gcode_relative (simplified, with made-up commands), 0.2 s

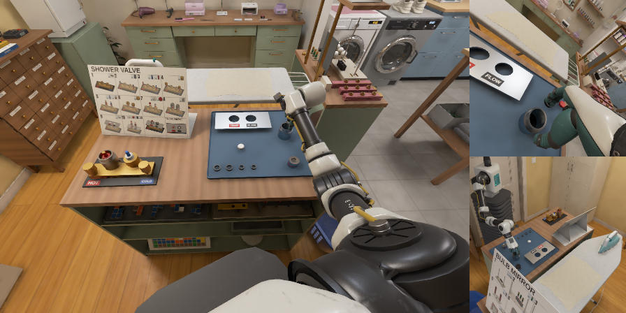R 550 -527 99, 0 0 -100, 87 -49 0, 68, tips 15 6 125, 24 88 126, 7 89 126, -10 40 66, -22 39 59. Base. Head -25 50. Camera 66 -38 642, 57 -27 -77, -42 -91 0

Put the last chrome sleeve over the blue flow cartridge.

G91 G1 X0.3 Y0.0 Z-1.4 A0.0 B0.0 C0.0 S67.7
